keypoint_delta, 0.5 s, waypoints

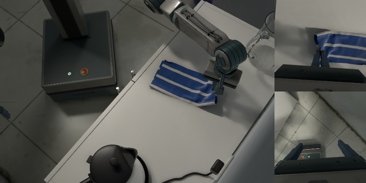R -701 1139 430, 0 100 0, -99 0 -10, 110. L 185 986 457, -7 100 -3, -91 -5 41, 4. Camera 1839, -8 91 42, 100 9 0

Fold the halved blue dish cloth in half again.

R500500500500500500500500500 L461467525530501472522495476
